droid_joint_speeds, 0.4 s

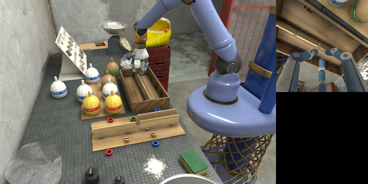R joints 16 29 -33 106 20 50 30, 389 -299 127, 1 0 -100, 1 -100 0, 23, tips 0 -21 146, 17 9 146, -16 9 146. Torso joints 456. Base. Camera 618 690 632, -18 -83 -53, -98 22 -1

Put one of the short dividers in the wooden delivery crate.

[-0.59, -0.36, -0.04, 0.37, -0.21, -0.08, 0.60, 0.80, 0.000, 0.000, 0.000, 0.000, 0.000, 0.000, 0.000, 0.000, 0.000, 0.000, 0.000, 0.000, 0.000]
